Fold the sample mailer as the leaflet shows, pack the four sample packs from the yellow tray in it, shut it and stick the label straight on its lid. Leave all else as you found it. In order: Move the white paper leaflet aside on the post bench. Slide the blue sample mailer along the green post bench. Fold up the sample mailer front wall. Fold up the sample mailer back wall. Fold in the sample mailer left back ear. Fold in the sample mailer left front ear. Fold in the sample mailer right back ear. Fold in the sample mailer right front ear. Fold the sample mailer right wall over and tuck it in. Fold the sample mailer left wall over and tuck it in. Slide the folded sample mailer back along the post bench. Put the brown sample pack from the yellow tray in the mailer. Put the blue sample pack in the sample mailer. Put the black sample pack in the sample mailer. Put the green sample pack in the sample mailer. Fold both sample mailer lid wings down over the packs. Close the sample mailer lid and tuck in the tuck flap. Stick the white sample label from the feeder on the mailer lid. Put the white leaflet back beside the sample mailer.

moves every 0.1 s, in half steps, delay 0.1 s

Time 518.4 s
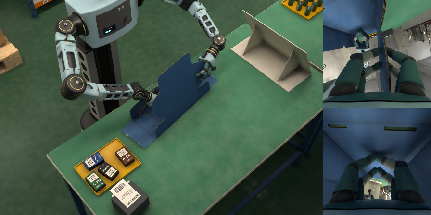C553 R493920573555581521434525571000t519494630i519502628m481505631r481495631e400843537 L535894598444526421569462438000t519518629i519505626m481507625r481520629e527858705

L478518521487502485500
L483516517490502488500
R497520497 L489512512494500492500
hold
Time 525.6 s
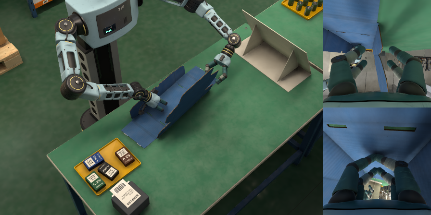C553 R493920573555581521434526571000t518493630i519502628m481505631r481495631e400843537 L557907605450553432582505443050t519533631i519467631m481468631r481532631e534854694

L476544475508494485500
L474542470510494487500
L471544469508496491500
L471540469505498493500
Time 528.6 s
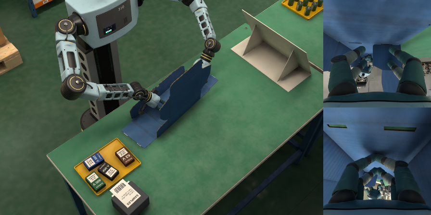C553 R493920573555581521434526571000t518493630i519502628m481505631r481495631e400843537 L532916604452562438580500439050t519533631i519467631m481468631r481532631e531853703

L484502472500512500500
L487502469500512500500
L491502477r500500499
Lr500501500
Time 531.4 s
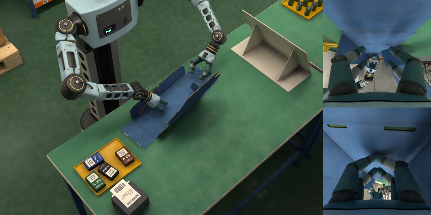C553 R493920573555581521434526571000t518493630i519502628m481505631r481495631e400843537 L539912617447562441574500433050t519533631i519467631m481468631r481533631e532846709

L493484532508500494500
L492478546511500491500t500495500i500505500m500505500r500495500
L490476550511500491500t500495500i500505500m500505500r500495500
L489476549511502491500t500496499i500505499m500506499r500494499
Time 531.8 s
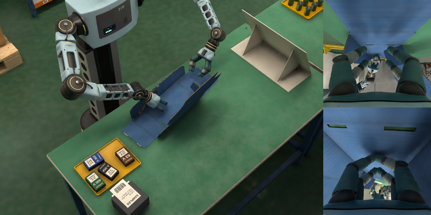C553 R493920573555581521434526571000t518493630i519502628m481505631r481495631e400843537 L538909623450566444574500433041t519528631i519471631m481472631r481529631e532838714

L484478546511502491500t500488497i500517495m500518495r500482495
L475480542512502492500t500496499i500506499m500506499r500494499
L467484539510500494500t500501501i500499501m500497501r500502501
L462490532510500494500m500492502
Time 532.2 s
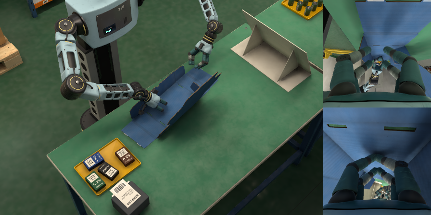C553 R493920573555581521434526571000t518493630i519502628m481505631r481495631e400843537 L535906631453572448574500433022t519520630i519482629m481483629r481518629e531826719

L458496525509500492500
L459508511
L465520499505500496500t500501500
L470532483i500499500
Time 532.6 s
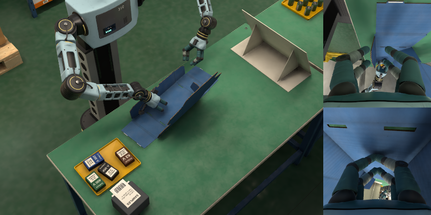C553 R493920573555581521434526571000t518493630i519502628m481505631r481495631e400843537 L528906635457576452574500433032t519524631i519476631m481476631r481524631e530820720

L472540477
L473544468
L474544467
L476546465
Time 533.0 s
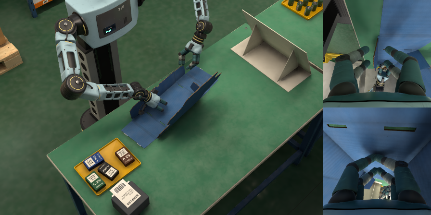C553 R493920573555581521434526571000t518493630i519502628m481505631r481495631e400843537 L524912631457576452574500433033t519525631i519475631m481476631r481525631e531829719

L478542469
L486530478
hold
L498504494
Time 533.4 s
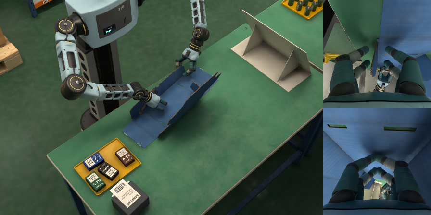C553 R493920573555581521434526571000t518493630i519502628m481505631r481495631e400843537 L520919627457576452574500433034t519525631i519475631m481476631r481525631e530837717

hold
hold
hold
L509498492
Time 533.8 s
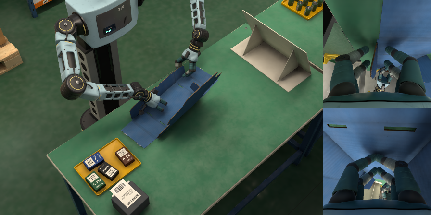C553 R493920573555581521434526571000t518493630i519502628m481505631r481495631e400843537 L520919627457576452574500433034t519525631i519475631m481476631r481525631e530837717

L517496486
L523496483
L524496485
L525496486
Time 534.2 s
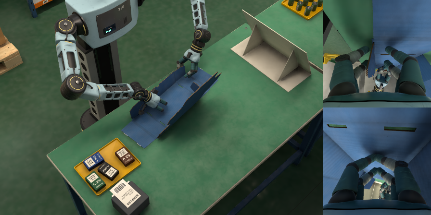C553 R493920573555581521434526571000t518493630i519502628m481505631r481495631e400843537 L523918625457576452574500433034t519525631i519475631m481475631r481525631e531839716

L527494485
L527494482
L524492479
L523492478m500503500
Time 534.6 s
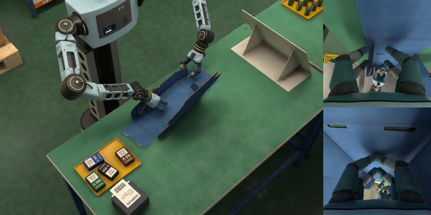C553 R493920573555581521434526571000t518493630i519502628m481505631r481495631e400843537 L528917622457576452574500433034t519525631i519475631m481473631r481525631e531841714

L519494473
L515496471m500504499
L511496470m500505499
L507496471m500506499
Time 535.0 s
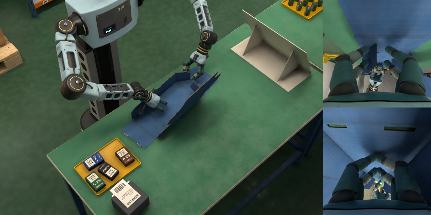C553 R493920573555581521434526571000t518493630i519502628m481505631r481495631e400843537 L531916618457576452574500433034t519525631i519475631m481473632r481525631e531845711

L502496469m500506499
L500496469
L497496469
L494496468m500504499
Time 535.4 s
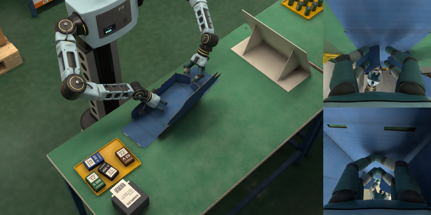C553 R493920573555581521434526571000t518493630i519502628m481505631r481495631e400843537 L531916614457577452574500433034t519525631i519475631m481476631r481525631e532848708

L491498471
L493500480
L495500488m500502499
Lm500501499
